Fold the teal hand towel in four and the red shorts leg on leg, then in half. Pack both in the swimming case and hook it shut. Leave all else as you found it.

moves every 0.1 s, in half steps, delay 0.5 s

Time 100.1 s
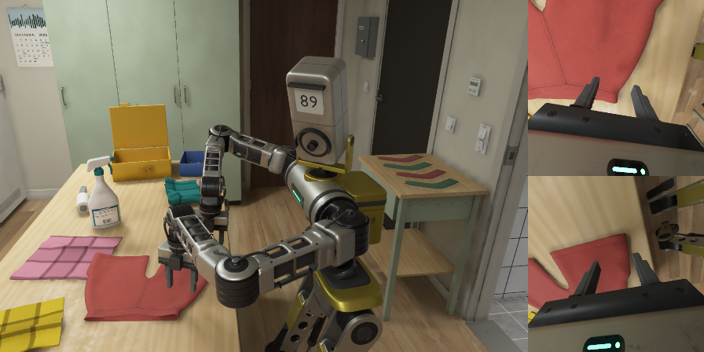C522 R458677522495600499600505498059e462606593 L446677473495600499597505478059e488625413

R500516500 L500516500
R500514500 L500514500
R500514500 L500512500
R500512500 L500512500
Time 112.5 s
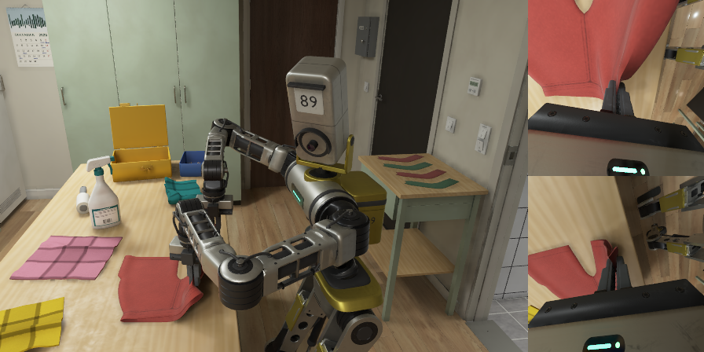C522 R462661522500600500600500500005e464599594 L454670473500600500599500485004e489621411

R451484499500500498500 L469490500500492500500
R451486501 L469490500500490500500
R447488500500498498500 L469492500500490502500
R449490498502498498495 L470494498500490502500
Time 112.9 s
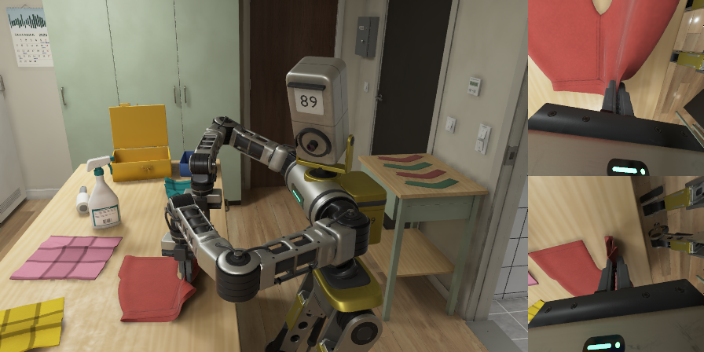C522 R453656522501600500600499501005e464597593 L448668473500600500600500491004e488620413

R470494498 L480498498
R490498500500500500500 L494500499
hold
hold
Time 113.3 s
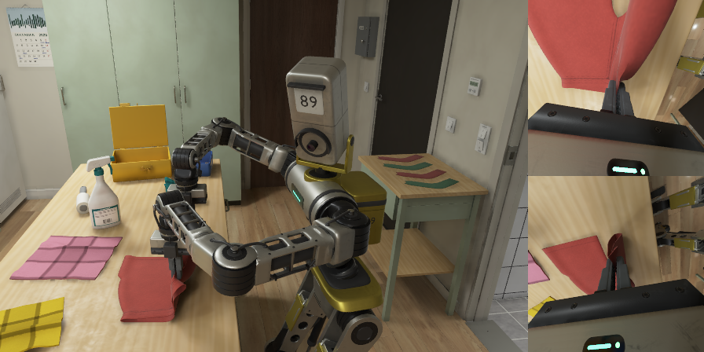C522 R442653522503600500600497502005e463598590 L442666473500600500600500498004e486619417

hold
hold
hold
hold
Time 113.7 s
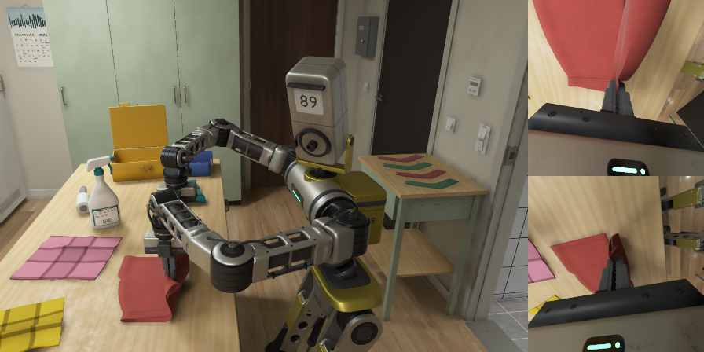C522 R438652522504600501600496502003e462598588 L439665473499600500600501500004e485619418

hold
hold
hold
hold
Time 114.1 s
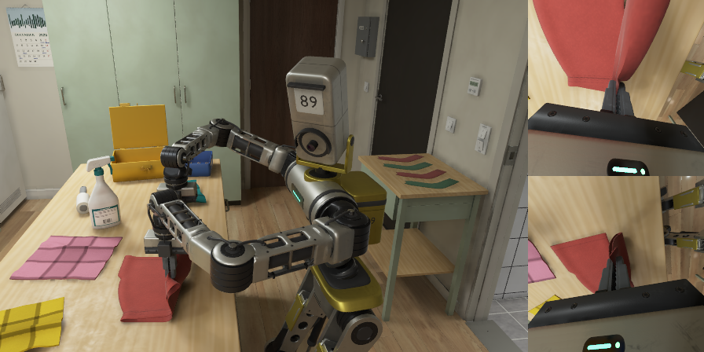C522 R438652522503600500600497502003e462598588 L439665473500600500600500500004e485619418

hold
R476506499 L486504499500496498500
R453510499500498498500 L471506501500492498500
R445514499501498496500 L465510499498490498500
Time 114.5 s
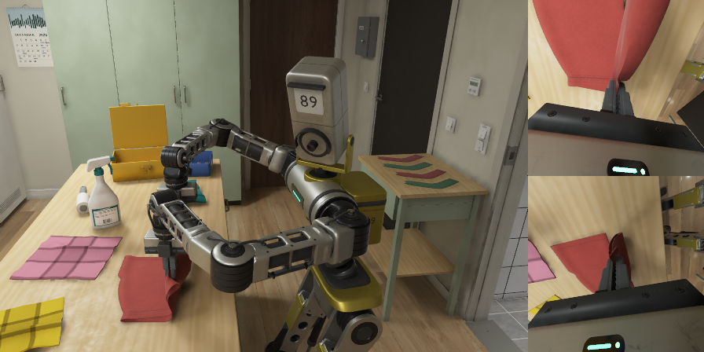C522 R438652522503600500600497502003e462598588 L439665473500600500600500500004e485619418

R447516500 L467510500498490498500
R451516501500500498500 L469508500500490498500
R453516499 L472510499500492500500
R457520500500498498500 L474512499500492500500
R459520500500498498500 L476512499500492498500
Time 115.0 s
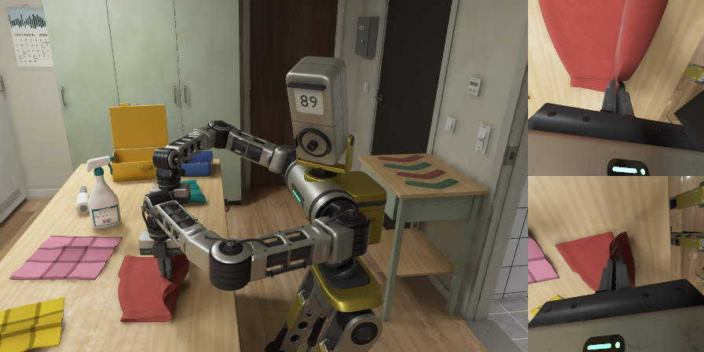C522 R429654521505600501600495503003e460600585 L434667473501600500600499505004e483619421

R464520499500500498500 L476512499500492498500
R467522500500500498500 L480512500500494500500
R471522501500498498500 L482512500500494500500
R474524499500498498500 L482514499500494500500
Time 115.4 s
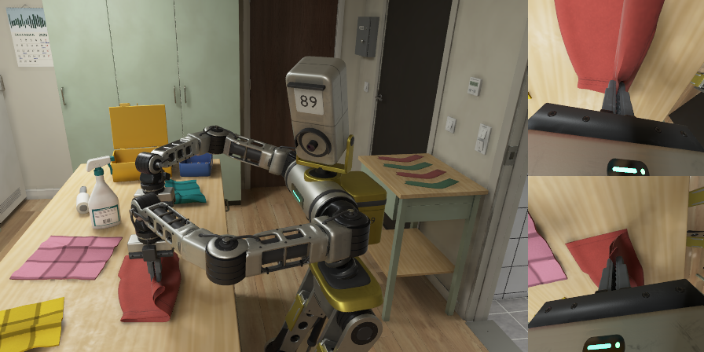C522 R419658521507600501600493503003e458603579 L428669473503600500599497511004e481620426

R474526499500498498500 L482514499500494500500
R474528499500498498500 L484514499500494500500
R476530499500500498500 L486516499498494498500
R480532500500500498500 L485516501
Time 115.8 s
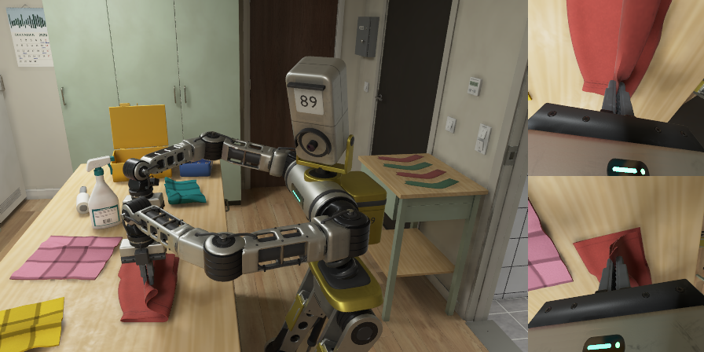C522 R412663521509600501600491504003e456606573 L423672473504600501599496516004e480621431

R482534500500498498500 L488516500500496500500
R484536501501498496500 L490518500500494500500
R486536499 L490520498
R488534500500500498500 L492518500500496500500
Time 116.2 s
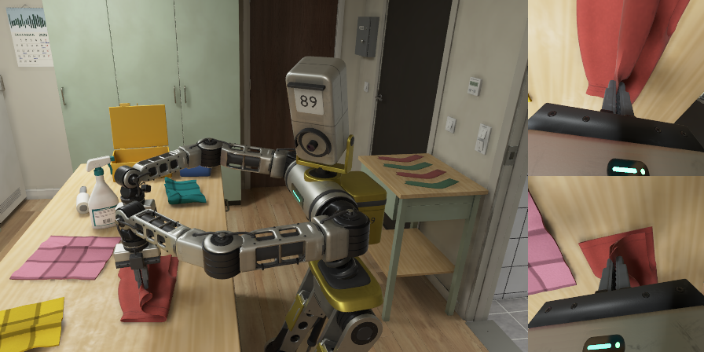C522 R406669521511599502599489505003e455611567 L419675473505600501598495521004e479622435

R494522501 L496510501
L498502500
hold
hold
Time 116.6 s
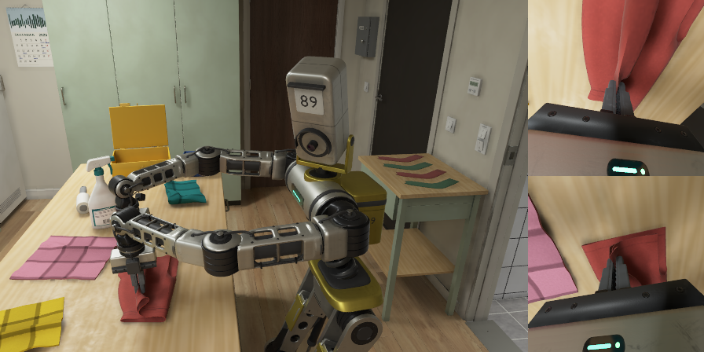C522 R402677521513599502599487506003e454616561 L417679473505600501597495523004e478624439

R488500500499500506514 L488500498499504506514
R478500500497500514532 L478500498498506510531
R476498499497500516500 L476498499498504512500
R475498501499500516517 L476498499498504512518
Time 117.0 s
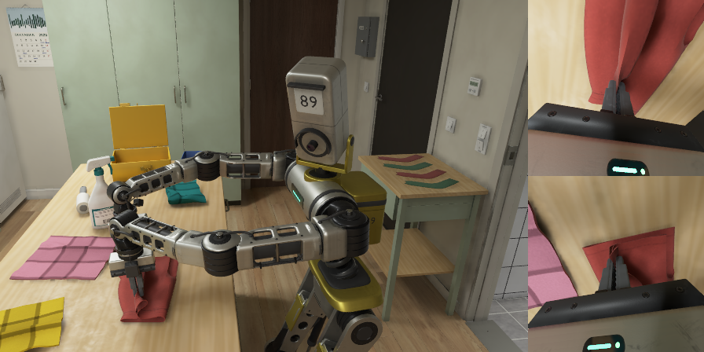C522 R402680521514599502599486506003e454618559 L416680473505600501597495525004e478625440

R476498499499500514500 L476498499500504512500
R476498499497500514518 L478498500500504512517
R478498500497500514500 L478496498498504510500
R478498500497500514500 L478496498498504510500e499490504
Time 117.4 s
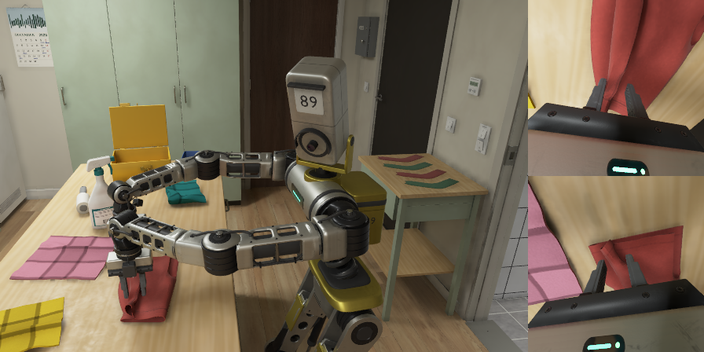C522 R398680521506600500600494506035e454617561 L412680472499600499598501522035e478625440

R478498500497500514500 L480496500498504512500
R478496498499500514500 L480496498498504512500
R478496500499500514500e498492502 L478496498498502510500
R478494500498500512500e502488502 L478496500498502510500
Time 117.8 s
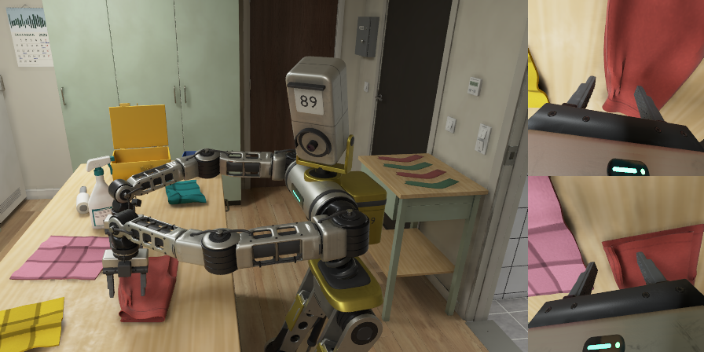C522 R393679521495600499600505506070e454617563 L407680472491600499598509519070e477624441

R478494500498500512500e500496502 L479494502498502510500
R480492500498500510500e502496502 L484492501498502510500
R485492501498500508500e498498502 L487490502498502508500
R492490500e503496505 L492490500499502506500
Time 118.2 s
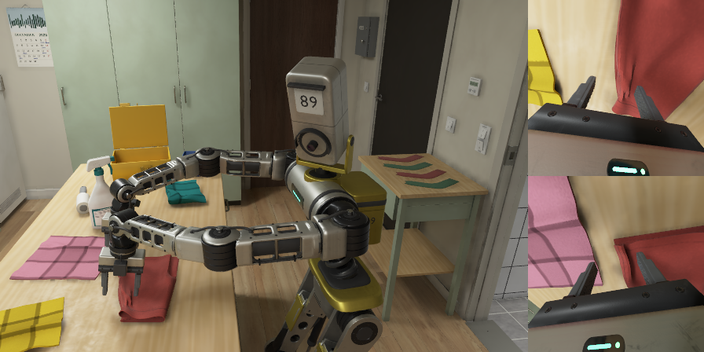C522 R387679521484599498599516506070e454616564 L403679472483598497597518516070e477623442

R498486500500500502500 L496484499
R500480500 L499480496500500502500
R504474499500498500500 L502474492502498502500
R508470500502496500500 L504470489
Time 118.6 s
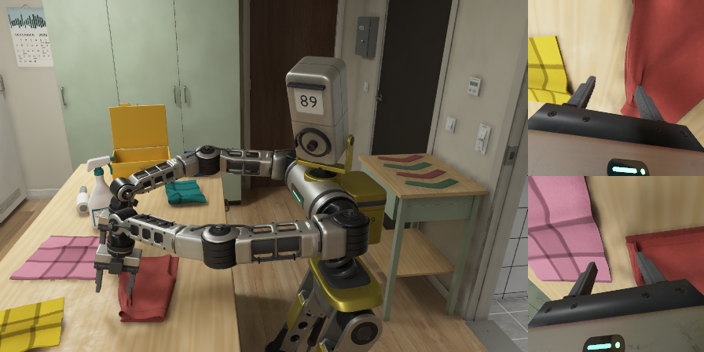C522 R383677521477597497597523505070e454615564 L399677472476597496596524514070e477622442

R513464498502496500500 L505464487500498502500
R515458499500496500500 L507458487500498502500
R518454500500496500500 L509454483500496500500
R520456500502496500500 L509456483502496500500
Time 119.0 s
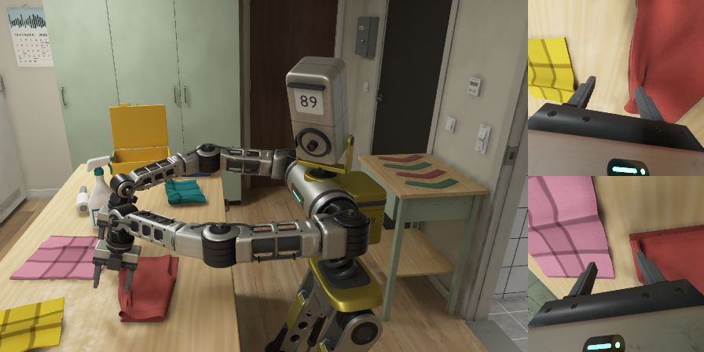C522 R383673521476597496597524506070e454612565 L399673471473596496595527514070e477620440

R513472498 L506474491
R504492501 L503492496
hold
hold
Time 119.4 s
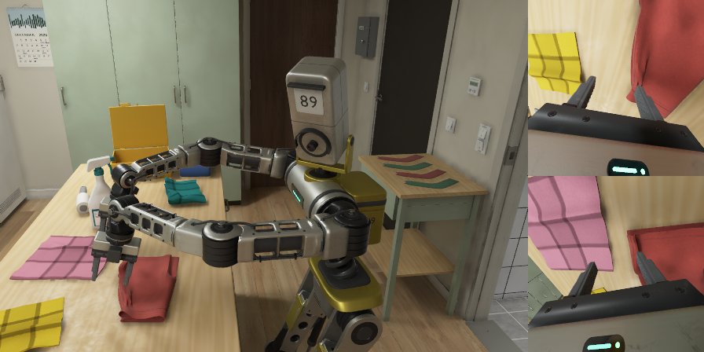C522 R386664520476597496597524509070e455607568 L400664468473596496595528516070e478616436

R513496486507488497500 L525490478505490495500
R524494472513478494500 L549480457512482490500
R529492467516474493500 L557476446514480491500e527488426
R528494469514474492503 L557480450512480490500
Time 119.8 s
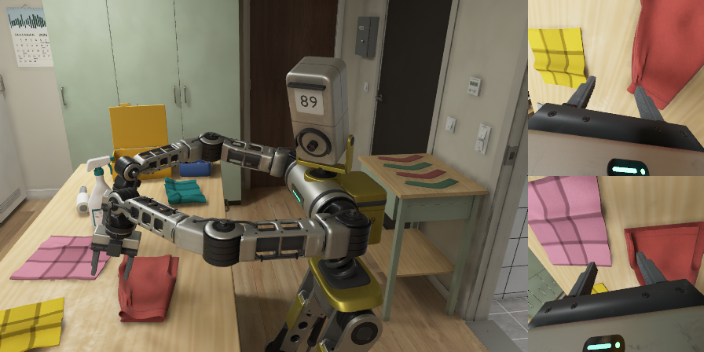C522 R388660520476597497596524510070e456605570 L401660467472596496595528517070e479615434

R526496470513474494500 L556480454512480488500
R525496468513474496500 L556480454512480488500
R525496468513474496500 L556480452512478490500
R525496468513474494500 L555480456510478492500
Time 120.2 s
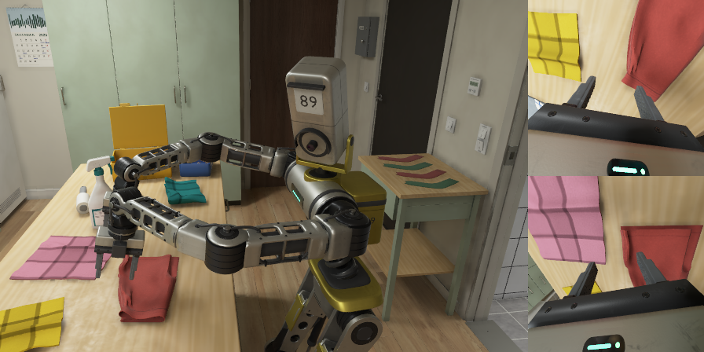C522 R392659516479598501595520525070e456604565 L409657459477597500593522529070e483613423

R525498468511476494500 L553482457508480491500
R525500468509476496500 L551482459508480491500
R525500468509476498500 L550482461508480491500
R523498468509474498503 L550482463505480493500e540490463
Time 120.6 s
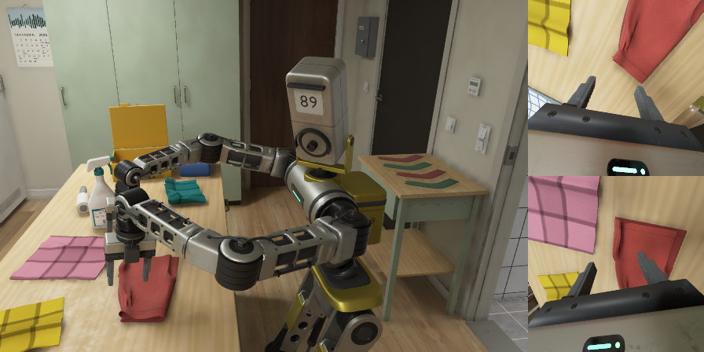C522 R398658509482598507588513545073e456603559 L422652449484598506589512545070e491613409

R523498468507474497500 L550484463503480494500
R523500466505476497500 L550486465501480494500
R521500465503476496500 L547486468499482494500
R521502465503476496500 L547486468499482496500
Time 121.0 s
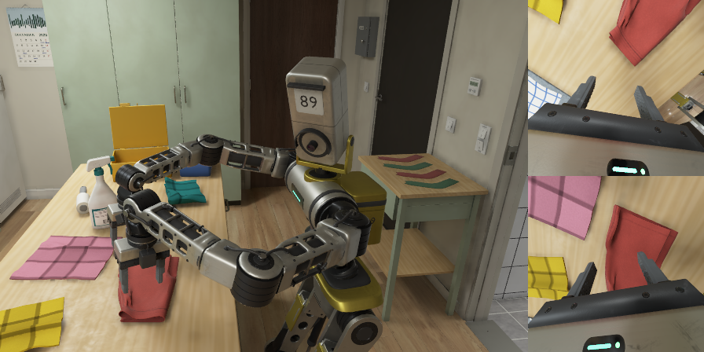C522 R404658502483598512578506562073e457602553 L433648440488599510581504559070e500613399

R519502467503476496500 L547486470499480496500
R519504465501476496500 L547486470499480496500
R519506467501476496500 L545488470499480496500
R519508467500474498500 L545488470499480496500
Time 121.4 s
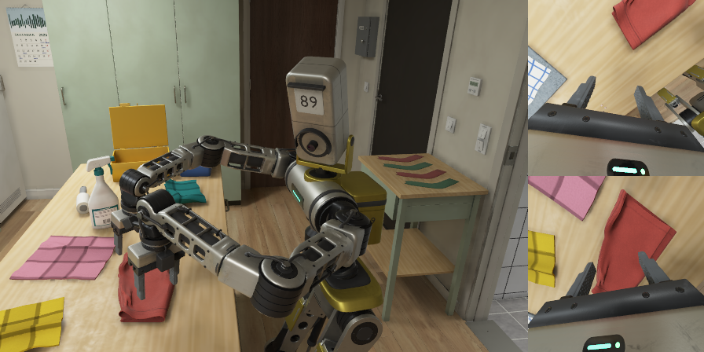C522 R409658494483598513565501576076e457602548 L444645432491599510571500570070e509612392

R519510465500476498500 L544488472499480496500
R519514463500476498500 L544488474499480496500
R517516465500476498500 L542488474499482496500
R517518465498476498500 L543488476497482493500
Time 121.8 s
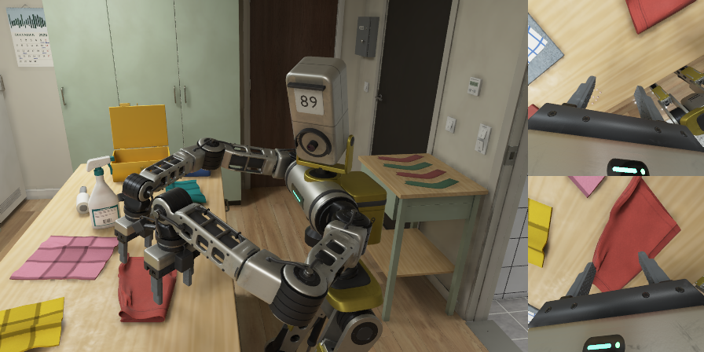C522 R413659487484598511549499587076e458603543 L454642425492599507559499580070e517611387

R517520465498476500500 L543490478497480493500
R517522465498476500500 L541490477497480495500
R515524462498476500500 L541490477497480495500
R515524462498476500500 L539492479497480495500
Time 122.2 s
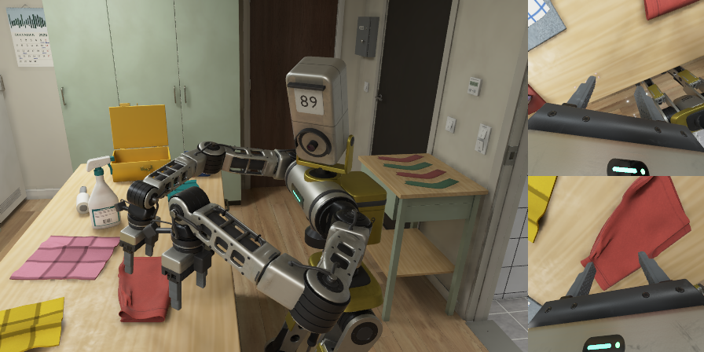C522 R417662479483598508532498595076e459605538 L464639419494600505547498588070e526611383

R515524464498476500500 L538492481497482495500
R513524466498476500500 L536492485497484495500
R508514479 L522496490499490496500
L507498497498496498500
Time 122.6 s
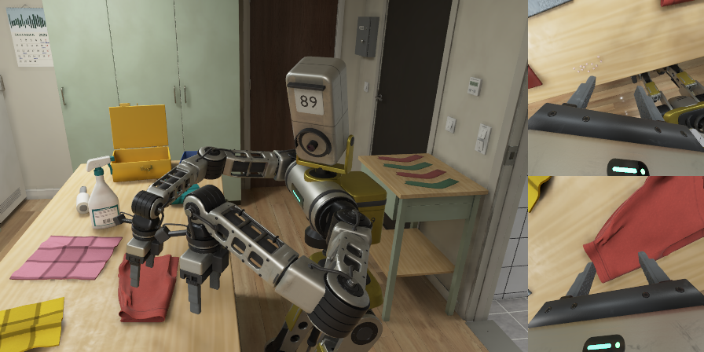C522 R421666471483598504514499599076e460608534 L474637414497600502532499595070e533611381

L500500500
hold
R500502500500498500497
R498514498502498500500
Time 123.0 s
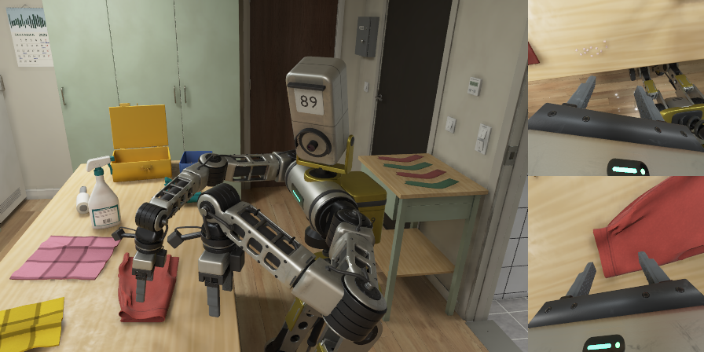C522 R424671464483599500498500600076e462611530 L481635411500600500521500598070e538612380

R499526496504500501497
R499530494506500499500
R499528496506500499500
R501528496506500501500
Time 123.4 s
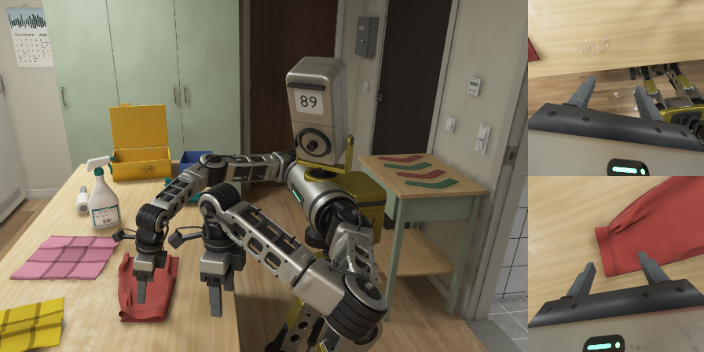C522 R424671464483599500498500600075e461611530 L481635411500600499521501598070e538612380

R501524496504500501496
R498522498
R498520500
R500518500
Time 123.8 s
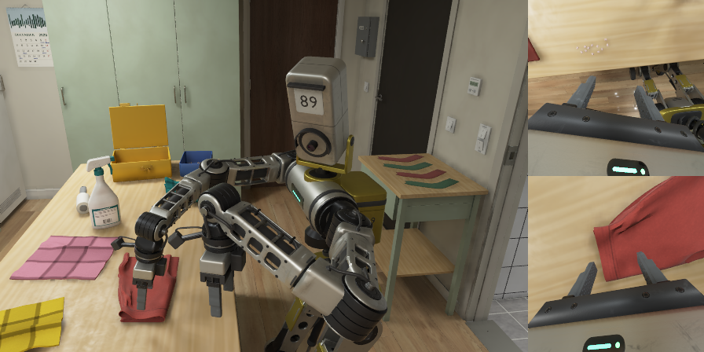C522 R423677463483599504498496600072e463615526 L481635411500600499521500598070e538612380

R500516500
R500514500502500500500
R500512500
R500512498
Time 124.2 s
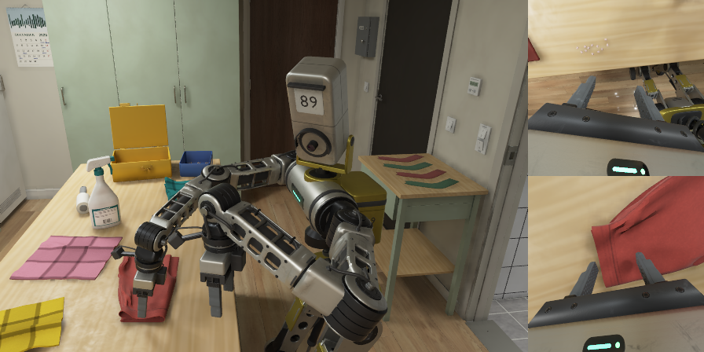C522 R423682463483598506498494600068e465618523 L481635411500600499521500598070e538612380

R500512500
R500510500
R500506500
R500506500
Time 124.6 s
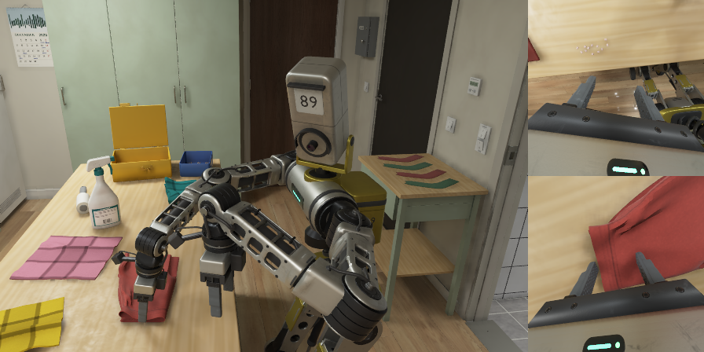C522 R423685463483598506498493600068e465620522 L481635411500600500521500598070e538612380

hold
hold
R500506500500500500492
R500506500500500500490
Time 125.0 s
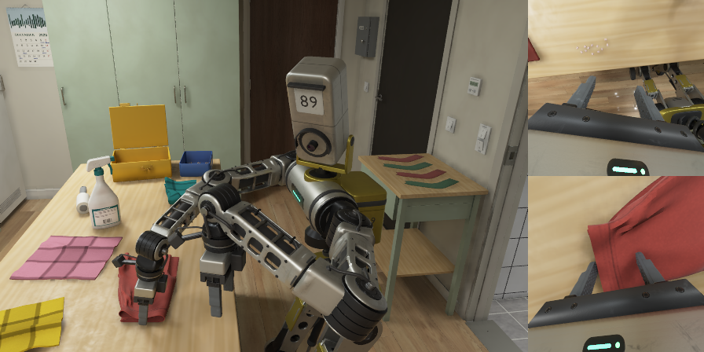C522 R423687462483598506498493600068e465621522 L481635411500600499521501598070e538612380

R500504502502500500490
hold
R500504500502500500490
R500506502502500500490
R500504502502500498495
R500504502502500498490
